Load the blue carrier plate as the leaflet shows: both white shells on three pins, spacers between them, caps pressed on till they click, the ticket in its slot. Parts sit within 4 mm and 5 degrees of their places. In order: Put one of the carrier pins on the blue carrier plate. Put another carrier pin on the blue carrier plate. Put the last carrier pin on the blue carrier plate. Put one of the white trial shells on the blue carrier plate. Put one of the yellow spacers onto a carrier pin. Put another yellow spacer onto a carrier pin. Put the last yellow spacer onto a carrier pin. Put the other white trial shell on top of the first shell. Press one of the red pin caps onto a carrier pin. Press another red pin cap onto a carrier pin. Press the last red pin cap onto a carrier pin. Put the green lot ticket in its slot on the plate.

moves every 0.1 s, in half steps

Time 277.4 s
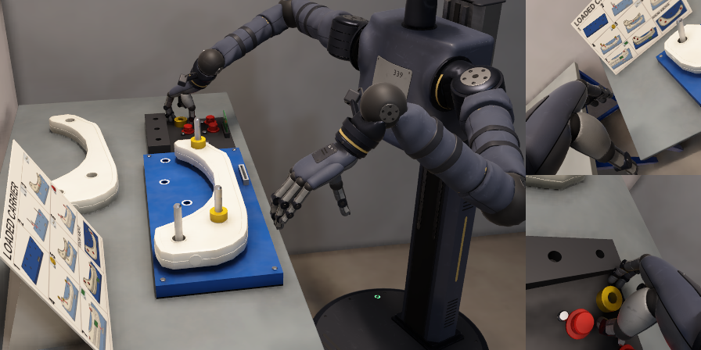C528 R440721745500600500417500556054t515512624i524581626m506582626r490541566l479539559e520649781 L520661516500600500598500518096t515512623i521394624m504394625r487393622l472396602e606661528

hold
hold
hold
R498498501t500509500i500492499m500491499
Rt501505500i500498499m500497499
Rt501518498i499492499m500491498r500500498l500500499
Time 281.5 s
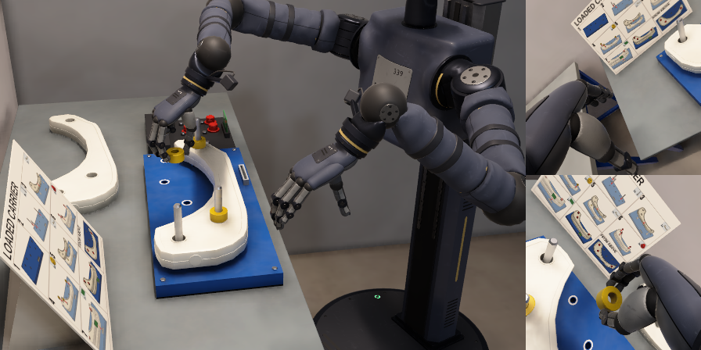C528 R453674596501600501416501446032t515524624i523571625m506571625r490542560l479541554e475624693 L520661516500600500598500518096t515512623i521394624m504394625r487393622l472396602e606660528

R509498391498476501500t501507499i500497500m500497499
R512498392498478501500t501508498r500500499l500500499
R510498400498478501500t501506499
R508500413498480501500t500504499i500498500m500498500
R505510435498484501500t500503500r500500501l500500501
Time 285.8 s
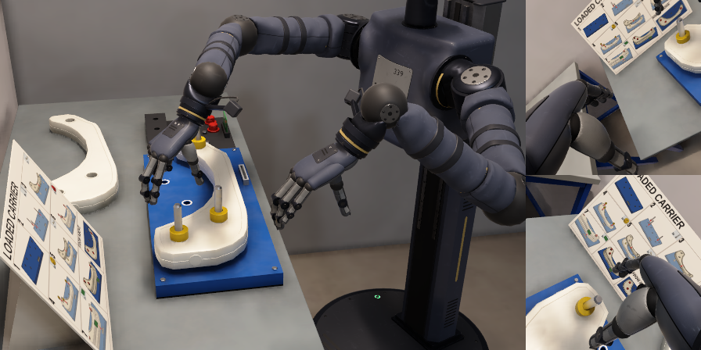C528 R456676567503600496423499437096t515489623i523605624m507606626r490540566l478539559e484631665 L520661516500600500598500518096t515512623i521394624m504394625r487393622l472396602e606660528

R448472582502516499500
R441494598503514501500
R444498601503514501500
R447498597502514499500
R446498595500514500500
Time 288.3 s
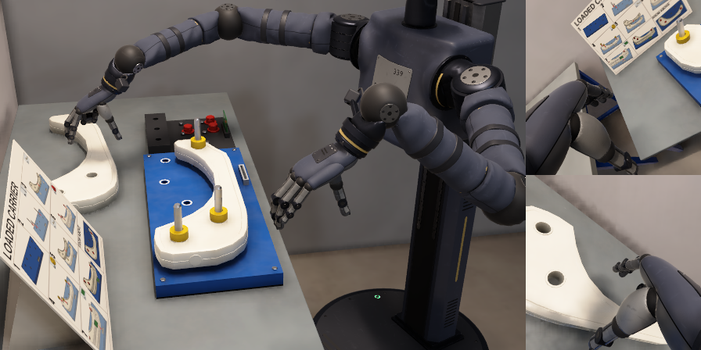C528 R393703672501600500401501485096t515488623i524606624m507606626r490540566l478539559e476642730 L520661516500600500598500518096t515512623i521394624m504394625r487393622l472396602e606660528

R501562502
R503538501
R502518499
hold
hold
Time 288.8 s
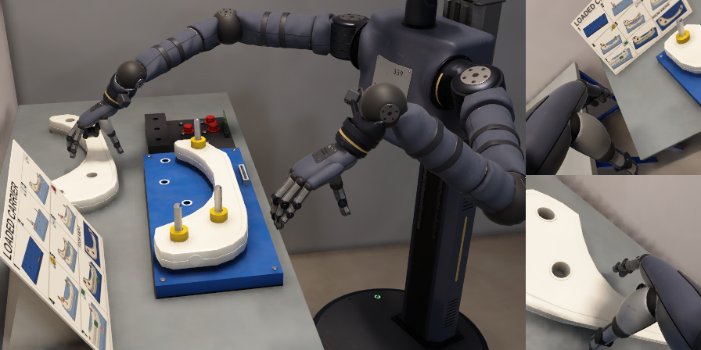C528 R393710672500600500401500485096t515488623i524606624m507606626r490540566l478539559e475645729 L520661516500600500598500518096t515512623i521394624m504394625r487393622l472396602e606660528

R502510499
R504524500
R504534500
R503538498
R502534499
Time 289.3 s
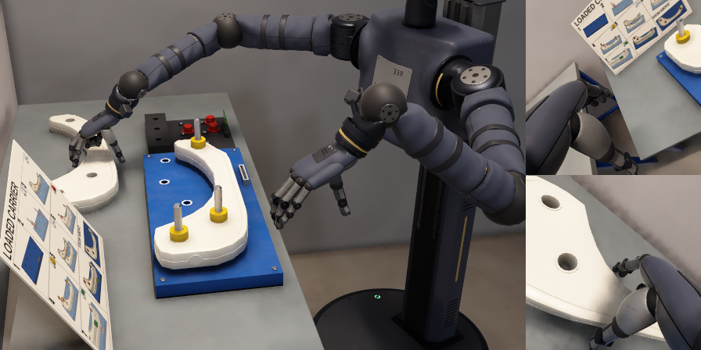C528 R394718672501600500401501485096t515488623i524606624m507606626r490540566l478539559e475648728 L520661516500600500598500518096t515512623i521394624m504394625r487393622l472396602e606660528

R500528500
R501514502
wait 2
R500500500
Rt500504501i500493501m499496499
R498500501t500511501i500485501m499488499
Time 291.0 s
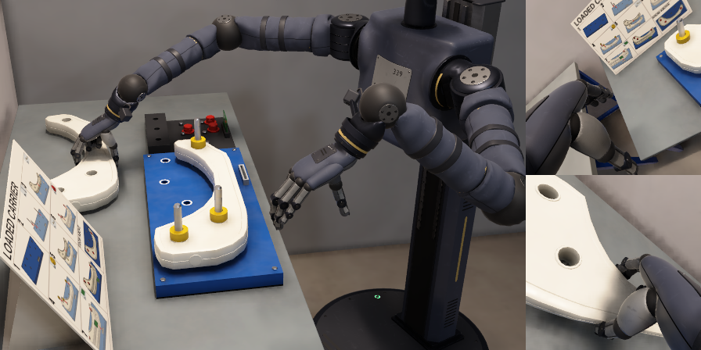C528 R393718672501600500401501485070t514505625i524593625m506588625r490540561l479539555e475649728 L519661516500600500598500518096t515512623i521394624m504394625r487393622l472396602e606660528

R507446501l500501498
R515430503t505543491i498473498r500501497l500501498
R525418504501502502500t505542492i498474498m499483497l500501498
R533408506501504502500t504540493i498475498m499484497r500501498l500501498
R542402509t504536495i498477499m500486498
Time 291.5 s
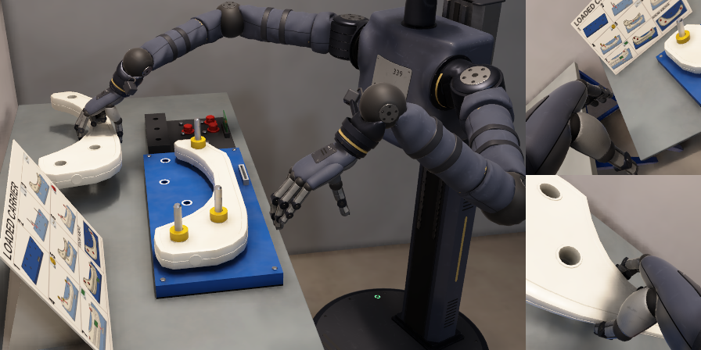C528 R398700673500600500401500487070t515505625i524593625m506587625r490541558l478541552e478641735 L520661516500600500598500518096t515512623i521394624m504394625r487393622l472396602e606660528

R547400510500504500500t503533495i499478499m500487498r500501499
R552404510t503531497i499480500m500489499
R567418513500504500500t503529497r499501499e525470541
R585438516t502528498i499481500m500490499r499501499e529478548
R599464513502504499500t502527498
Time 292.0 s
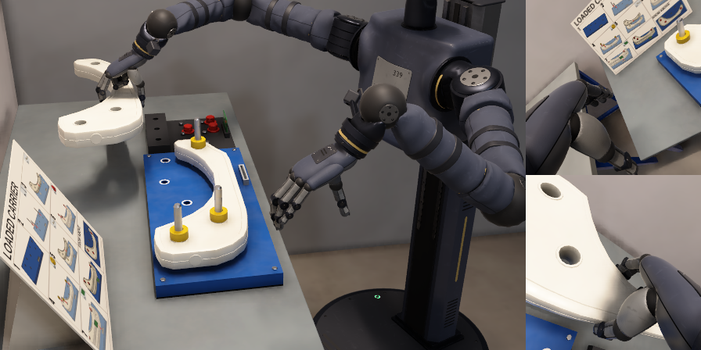C528 R415677676499600500401499490070t516505625i524592625m506587625r490542556l478542551e484634747 L520661516500600500598500518096t515512623i521394624m504394625r487393622l472396602e606660528

R607482502502504499500t502529497r500501499
R604496476499504498500t503535495i498479499m499488498
R594496447499504498500t503537494i498477499m499487497
R581498424502504499500t503537495m500487498
R570498412502504499500t503535495i499478499e465472435
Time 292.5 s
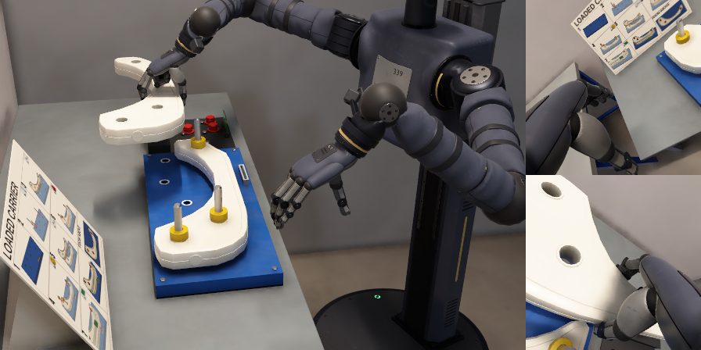C528 R441675668499600500400499494070t516505625i523592625m506587625r490543556l478542551e485632748 L520661516500600500598500518096t515512623i521394624m504394625r487393622l472396602e606660528

R562500407t502533496i499479500m500488499e464470421
R560498406500502500500e466472411
R560498406500504500500e468476403
R559496405500504500500e474476397
R556498404e481480394
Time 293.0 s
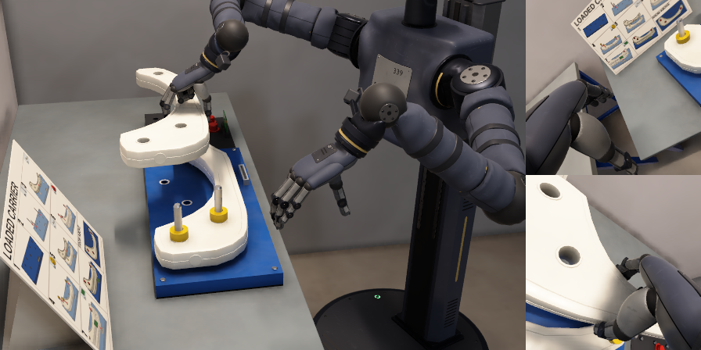C528 R457675643500600501400500497070t515505625i524592625m506587625r490543556l478542551e476625724 L520661516500600500598500518096t515512623i521394624m504394625r487393622l472396602e606660528

R556498404500502500500e489484391
R556496404500504500500e496486387
R556496404500504500500e505488387
R552496406e511490390
R548498411500502500500e516494399
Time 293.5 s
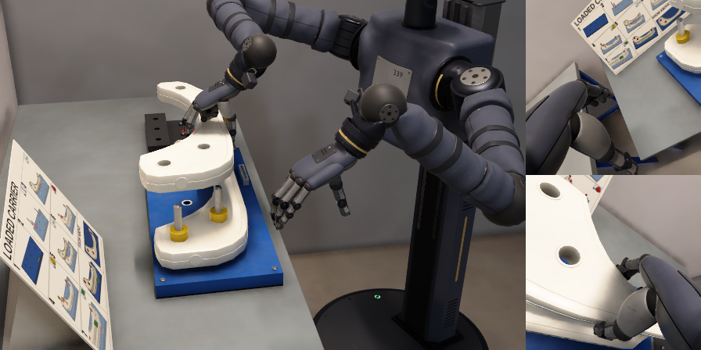C528 R472674616500600502400500500070t515505625i524592625m506587625r490543556l478542551e476621694 L520661516500600500598500518096t515512623i521394624m504394625r487393622l472396602e606660528

R537500428498504501500
R527504450
R516508472
R507512489
R503508498
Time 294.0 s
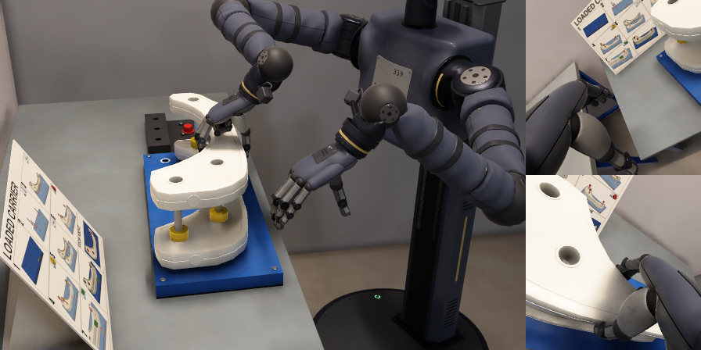C528 R479677604500600501400500502070t515505625i524592625m506587625r490543556l478542551e480622679 L520661516500600500598500518096t515512623i521394624m504394625r487393622l472396602e606660528

hold
hold
hold
R501504502503502501500
R500510504504504502500
R502516503
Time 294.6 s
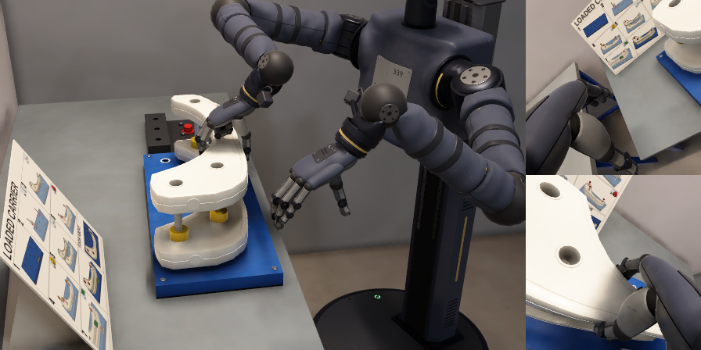C528 R479678604500600503400499503070t515505625i524592625m506587626r490543556l478542551e480623679 L520661516500600500598500518096t515512623i521394624m504394625r487393622l472396602e606660528

R504518502
R503520501500500500500
R501522502
R500532500
R500540500
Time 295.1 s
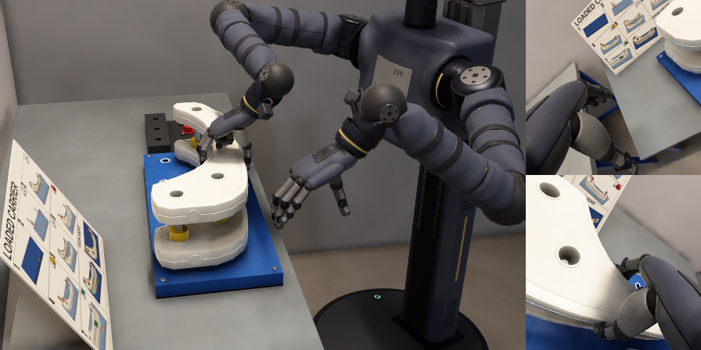C528 R479685604500600503400500504070t515505625i524592625m506587626r490543556l478542551e479626678 L520661516500600500598500518096t515512623i521394624m504394625r487393622l472396602e606660528

R500540500
R498536501
R498528501
R500518500
R502508499
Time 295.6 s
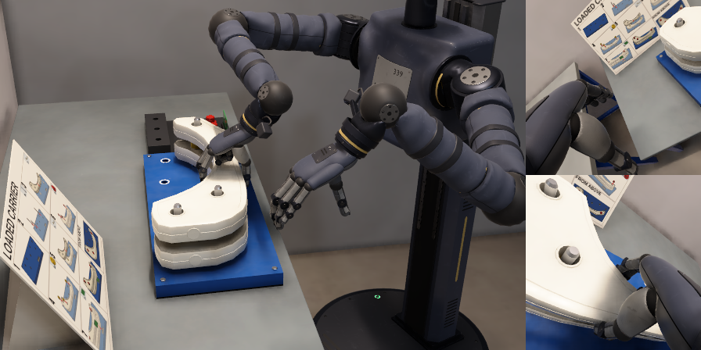C528 R479695604500600503400500504070t515505625i524592625m506587626r490543556l478542551e478631677 L520661516500600500598500518096t515512623i521394624m504394625r487393622l472396602e606660528

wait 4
R501500502t502517499i499489500m500494499
Rt499500500i500499500m500499500
R501498502t500498500i500501500m500501500
R501494502t500498500i500503500m500503500
R500484500500502500500t500498500i500504500m500504500
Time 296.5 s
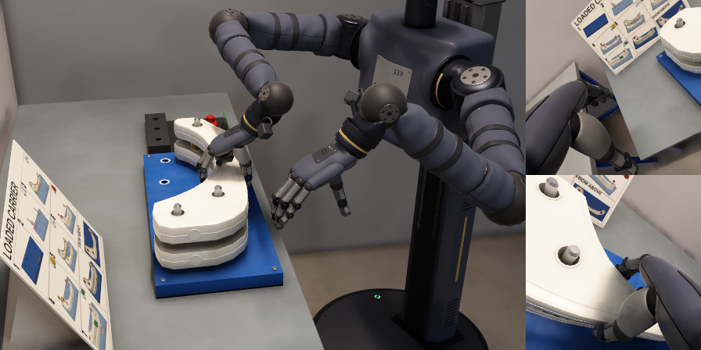C528 R479694604499600503400499504075t515502624i524594625m506588626r490543556l478542551e478631677 L520661516500600500598500518096t515512623i521394624m504394625r487393622l472396602e606660528

R500472500t500493500i500508500m500510500r500499502l500499501
R500454500500504500500t500489499i500509500m500513500r500497503l501497503
R498438505500506500500i500504500r500498506l500498505
R493428525500506500500i500501500r500499504e509440525
R487428551500508500500t500499500l500500502e507430549
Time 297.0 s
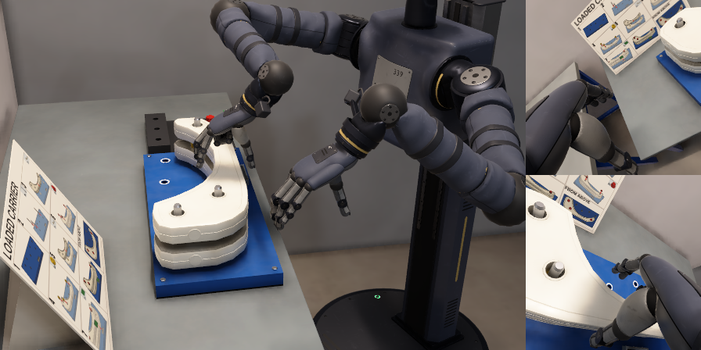C528 R479681606499600503400499508096t515491624i524603625m506602626r490540561l478539555e480622679 L520661516500600500598500518096t515512623i521394624m504394625r487393622l472396602e606660528

R482450577500510500500r500500502l500501503e502438572
R476478596500510500500r500500502e495462588
R474496604499508498500r500500502e489488598
R471502604499508498500r500500502l501500501e489502603
R471502606502508499500r500500502
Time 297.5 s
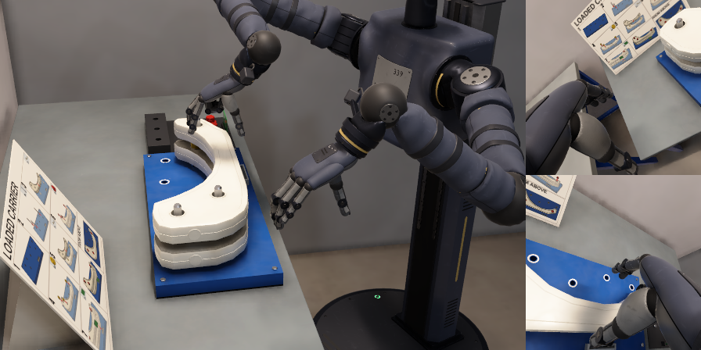C528 R472674631500600501401500516096t515491624i524603625m506602626r490540564l478540558e478614704 L520661516500600500598500518096t515512623i521394624m504394625r487393622l472396602e606660528

R473502607502508499500r500500502
R476500603500508500500l500499501
R477498601500508500500
R478498602500508500500
R479500604501508502500
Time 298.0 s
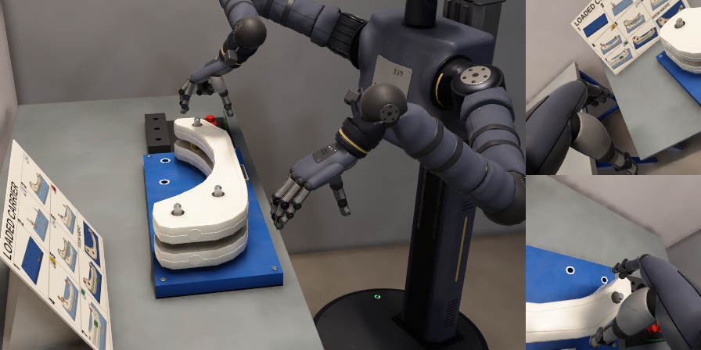C528 R465674660500600501403500524096t515491624i524603625m506602626r490540566l479539559e481619733 L520661516500600500598500518096t515512623i521394624m504394625r487393622l472396602e606660528

R478502607502508499500
R476502608502508499500
R473506607500510500500
R471512604500510500500
R471522599500508500500
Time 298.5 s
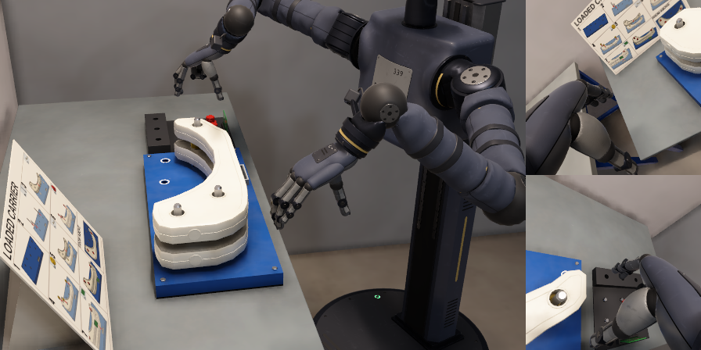C528 R458676689501600501405500531096t515491624i524603625m506602626r490540566l479539560e494632760 L520661516500600500598500518096t515512623i521394624m504394625r487393622l472396602e606660528

R472532596501508502500
R475544594501508502500
R481552591500508500500
R481556589500508500500
R479558588500508500500e564546535
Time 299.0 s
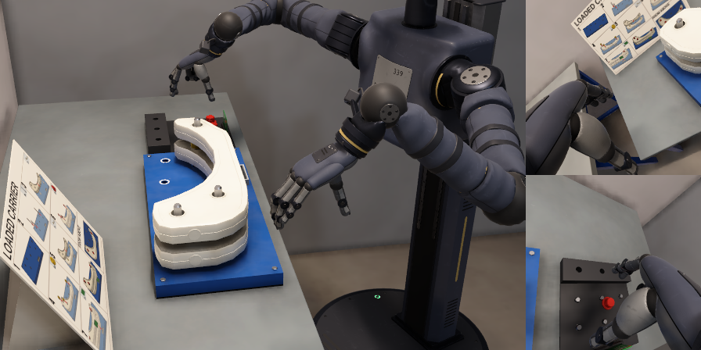C528 R451688714501600500408501538096t515491624i524603625m506602626r490540566l479539560e512646776 L520661516500600500598500518096t515512623i521394624m504394625r487393622l472396602e606660528

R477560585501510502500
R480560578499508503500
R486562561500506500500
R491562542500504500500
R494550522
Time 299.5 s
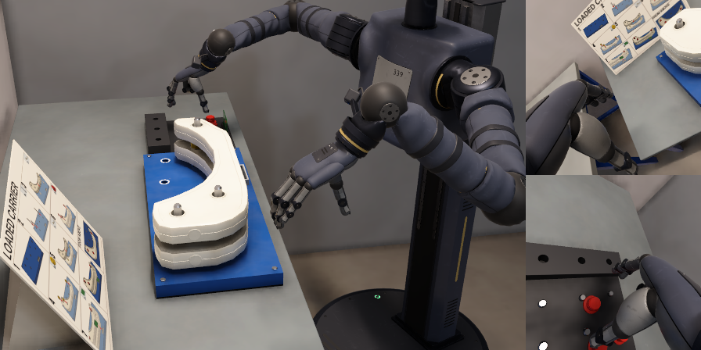C528 R446705732501600500410501544096t515491624i524603625m506602626r490540566l479539560e523652781 L520660516500600500598500518096t515512623i521394624m504394625r487393622l472396602e606660528

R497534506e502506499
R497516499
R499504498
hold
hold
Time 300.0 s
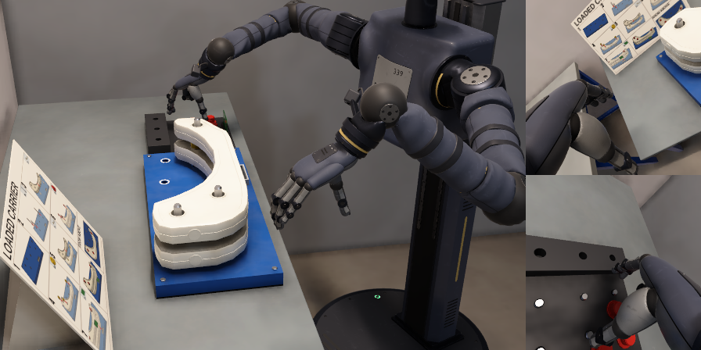C528 R446710733500600500410500544096t515491624i524603625m506602626r490540566l479539560e523653781 L520661516500600500598500518096t515512623i521394624m504394625r487393622l472396602e606660528

hold
R500500504500506500500t500506501i500495501m500496500
R502500508500512500500t500514501i500487501m500489500
R502500512500518500500i500488500m500488500
R503500517500526500500t500510500i500491500m500489500
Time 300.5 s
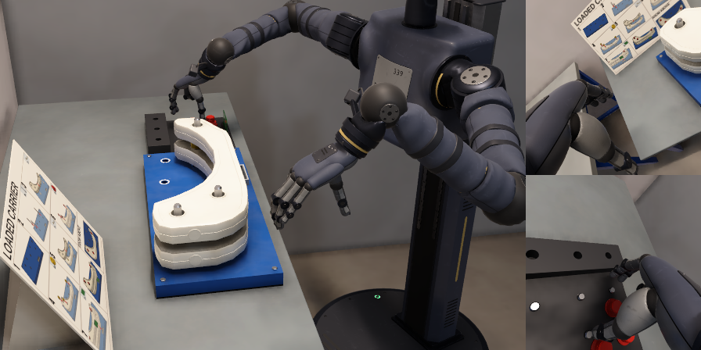C528 R446710735500600500414500551075t515502625i524591626m506593626r490540566l479539560e523653781 L520661516500600500598500518096t515512623i521394624m504394625r487393622l472396602e606660528

R503500521500534500500t500509499i500491499m500488499
R505500525500538500500t500510500i500490500m500488500
R506500527500538500500t500510500i500490500m500490500
R505500525500536500500t500504500i500495500m500495500
R503502521502534499500t500502500i500496500m500497500
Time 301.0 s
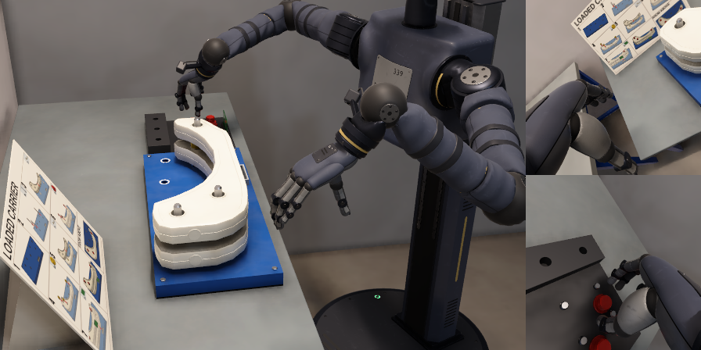C528 R447710741500600499436500577048t515515625i524578626m506577625r490540566l479539560e520651780 L520661516500600500598500518096t515512623i521394624m504394625r487393622l472396602e606660528

R504506519502532499500
R502514512500520500500t501512498i500493499m500493499r500500498l500500498
R502520508t500504500i500498500m500498500r500500501l501500500
R502516503t500499500i500501500m500501500r500500501
Rl500500501
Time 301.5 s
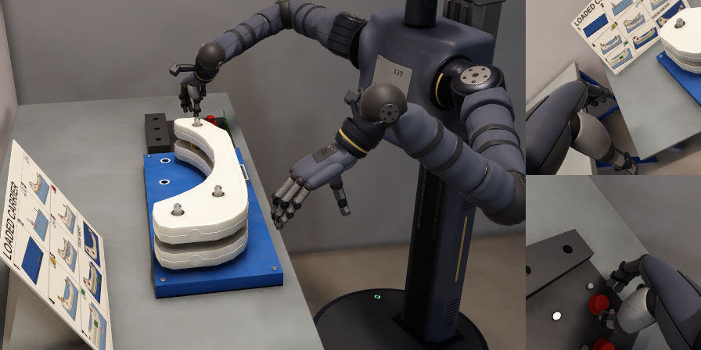C528 R448713744500600500449500586039t515520624i524574625m506574625r490540566l479539559e517650779 L520661516500600500598500518096t515512623i521394624m504394625r487393622l472396602e606660528

Rt500497500
hold
R500500500
R500506500
R500514500
R499522498
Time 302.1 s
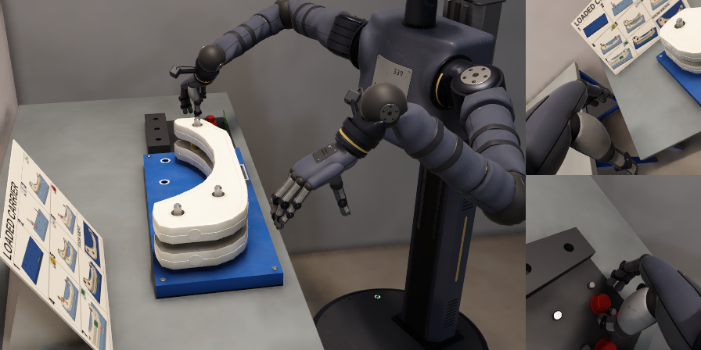C528 R448715744500600500448500586044t515517624i524576625m506576625r490540566l478539560e517649779 L520661516500600500598500518096t515512623i521394624m504394625r487393622l472396602e606660528

R499524498
R500522500
R501516502
R500508500
hold
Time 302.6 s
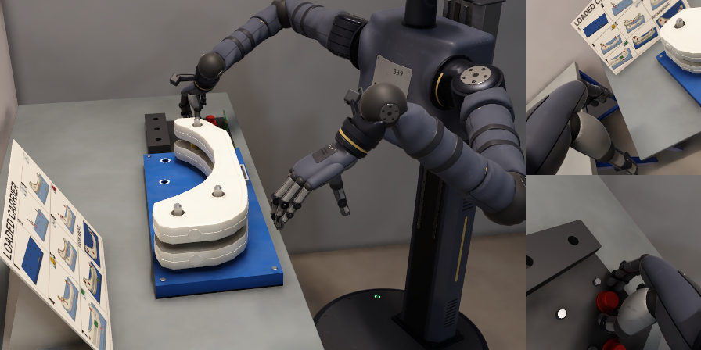C528 R448720744500600500448500586044t515517624i524576625m506576625r490540566l478539560e515649778 L520661516500600500598500518096t515512623i521394624m504394625r487393622l472396602e606660528

hold
R500500500t500505500i500496500m500496500
R500502500t500513500i500488500m500488500
Ri500488500
Rt501509498i500495499m500496499r500500499l500500499
R501498502t500499500i500497500m501500500r500500499l501500500
